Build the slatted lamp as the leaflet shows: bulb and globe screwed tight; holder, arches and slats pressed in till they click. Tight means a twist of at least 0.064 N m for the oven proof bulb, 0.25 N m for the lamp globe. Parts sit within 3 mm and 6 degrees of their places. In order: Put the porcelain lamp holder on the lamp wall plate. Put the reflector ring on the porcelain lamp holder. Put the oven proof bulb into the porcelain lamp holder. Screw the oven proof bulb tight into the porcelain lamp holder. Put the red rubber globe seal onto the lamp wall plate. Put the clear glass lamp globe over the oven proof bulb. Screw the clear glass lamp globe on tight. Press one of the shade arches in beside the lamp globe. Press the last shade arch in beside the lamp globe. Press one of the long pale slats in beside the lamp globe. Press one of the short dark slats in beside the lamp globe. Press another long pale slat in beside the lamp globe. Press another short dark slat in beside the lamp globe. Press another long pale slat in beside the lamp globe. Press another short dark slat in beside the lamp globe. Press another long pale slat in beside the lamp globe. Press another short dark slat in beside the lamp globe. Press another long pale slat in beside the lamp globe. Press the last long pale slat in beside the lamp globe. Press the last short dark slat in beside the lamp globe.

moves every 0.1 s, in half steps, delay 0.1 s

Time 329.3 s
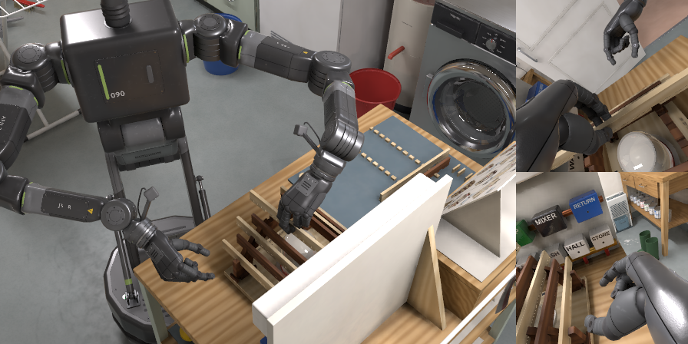C547 R466773439580557518522500402030t515516624i515578626m507544574r490540566l479539560e345736471 L514759455493600494574509567003t515461624i523443625m506443624r490457556l478458551e540726549

L498514504498500501500
L498506504
hold
hold
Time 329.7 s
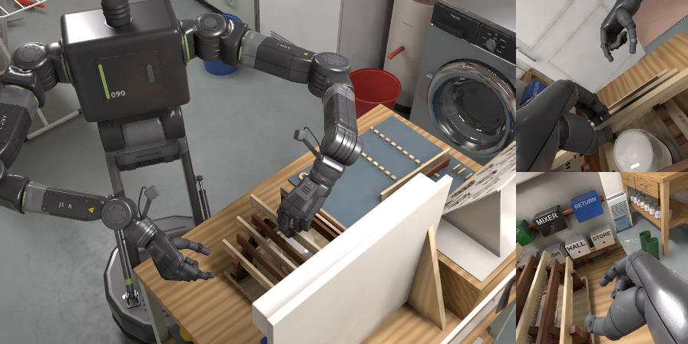C547 R466773440580557518522500402030t515516624i515578626m507544574r490540566l479539560e345736471 L514762455493600493574510567003t515461624i523443625m506443624r490457556l478458551e539728549

hold
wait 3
L498496504
hold
hold
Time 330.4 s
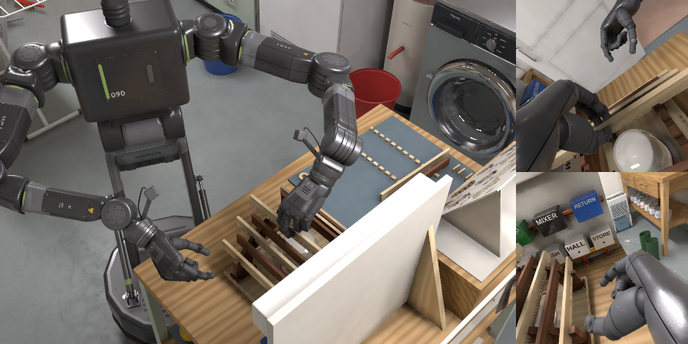C547 R466773440580557518522500402030t515516624i515578626m507544574r490540566l479539560e345736471 L514762455493600493574510567003t515461624i523443625m506443624r490457556l478458551e539728549

hold
L499500503502502499500
L499504503504504500500
L498506504t501484494
L498508504
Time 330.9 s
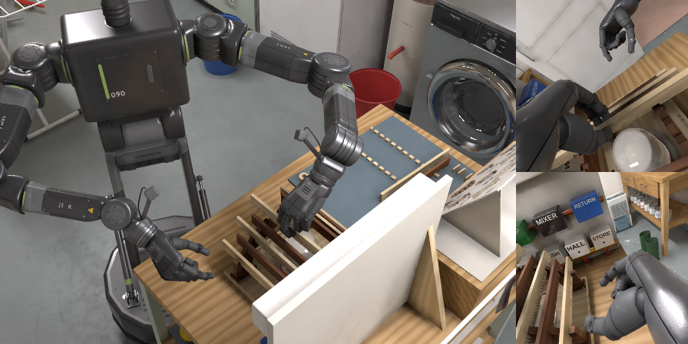C547 R466773440580557518522500402030t515516624i515578626m507544574r490540566l479539560e345736471 L514763456493600495575509566003t515461624i523443625m506443624r490457556l478458551e539728548

L498508504502502499500
L498510504e499496498
L497510502
L498508501
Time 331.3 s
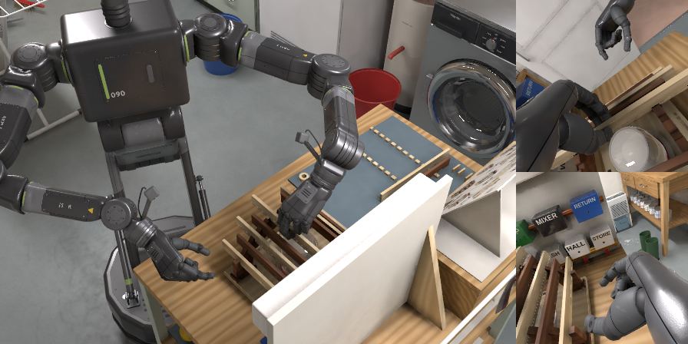C547 R466773440580557518522500402030t515516624i515578626m507544574r490540566l479539560e345736471 L514765456493600496576508565003t515461624i523443625m506443624r490457556l478458551e539728548

L497508502
L497508502
L498510504
L498514504
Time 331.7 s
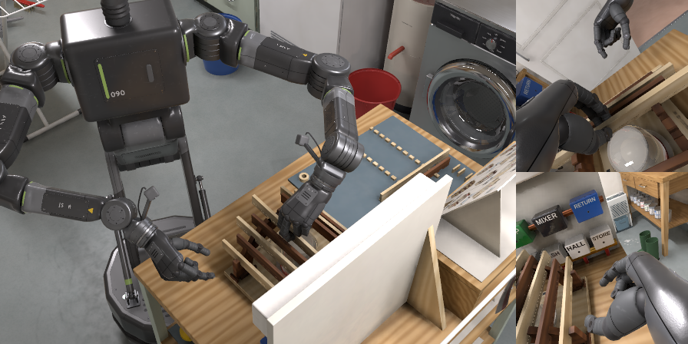C547 R466773440580557518522500402030t515516624i515578626m507544574r490540566l479539560e345736471 L514766456493600496576508565003t515461624i523443625m506443624r490457556l478458551e539728548

L498498501500500500500
L497496502
hold
hold
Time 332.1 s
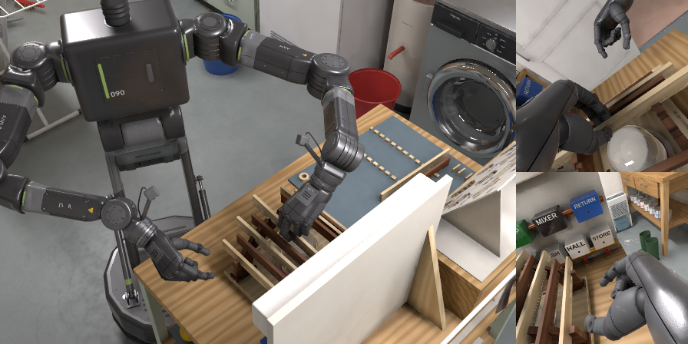C547 R466773440580557518522500402030t515516624i515578626m507544574r490540566l479539560e346736471 L515766456493600496576508565003t515461624i523443625m506443624r490457556l478458551e539728548

hold
hold
L495486503499500498500
L492476502498498497500
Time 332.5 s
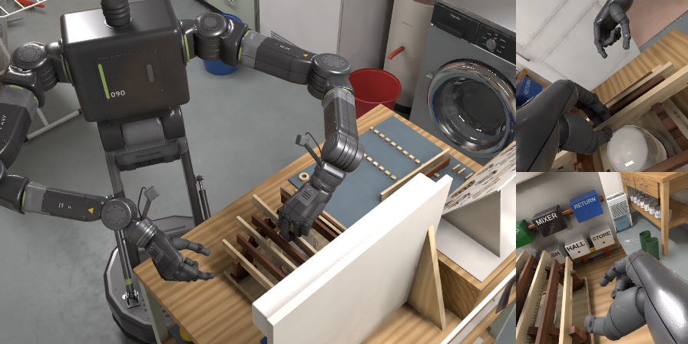C547 R466773440580557518522500402030t515516624i515578626m507544574r490540566l479539560e345736471 L515767456493600496575508565003t514461624i523443625m506443624r490457556l478458551e539728548

L490478503496498493500
L489486504493498492500
hold
hold
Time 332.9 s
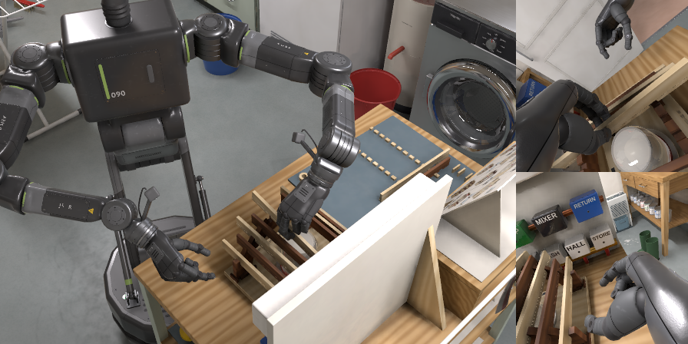C547 R466773440580557518522500402030t515516624i515578626m507544574r490540566l479539560e345736471 L514764455497600493575507566003t513461624i523443625m506443625r490457556l478458551e540727549

hold
hold
L492490507492500495500
L491488508485500490500t505483494
L492490510482500490500
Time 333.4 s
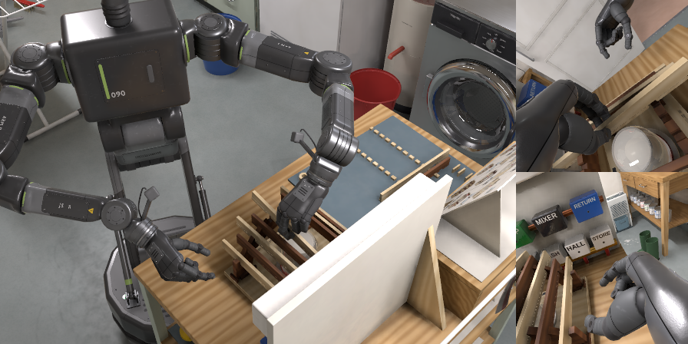C547 R466773440580557518522500402030t515516624i515578626m507544574r490540566l479539560e345736471 L514764456498600491575507566003t512461624i523443625m506443625r490457556l478458551e540727551

L492494510482500490500
L491496508487500494500
hold
L493492504
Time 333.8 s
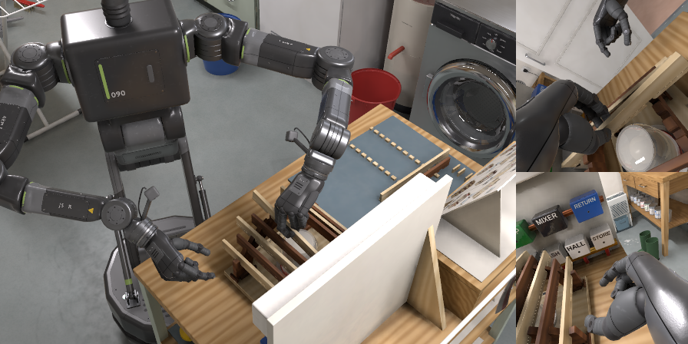C547 R466773440580557518522500402030t515516624i515578626m507544574r490540566l479539560e345736471 L514764456505598480575509565003t513461624i523443625m506443625r490457556l478458551e542728556

hold
hold
L491488505494500494500
L489486509488500488500t506483493
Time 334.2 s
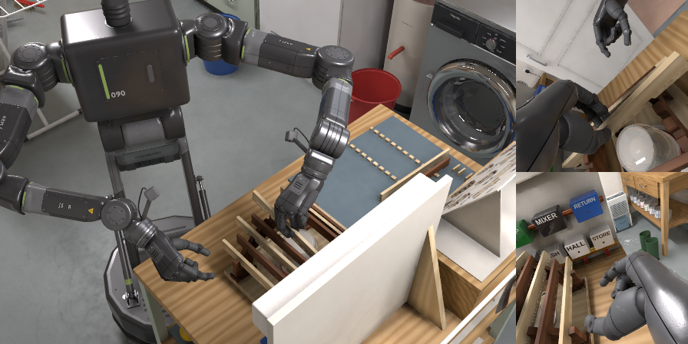C547 R466773440580557518522500402030t515516624i515578626m507544574r490540566l479539560e345736471 L514764456505598480575510565003t513461624i523443625m506443625r490457556l478458551e542728556

L487488510485500486500
L489492509486500488500
L495498503490500492500
hold
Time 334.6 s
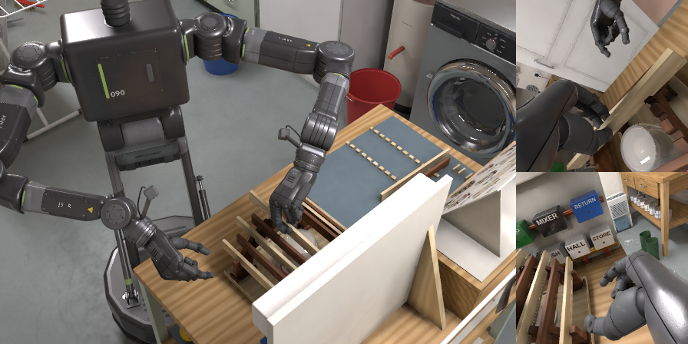C547 R466773440580557518522500402030t515516624i515578626m507544574r490540566l479539560e345736471 L512763457513595471576509565003t515461624i523443625m506443625r490457556l478458551e543727560

hold
hold
hold
L495498503500500496500
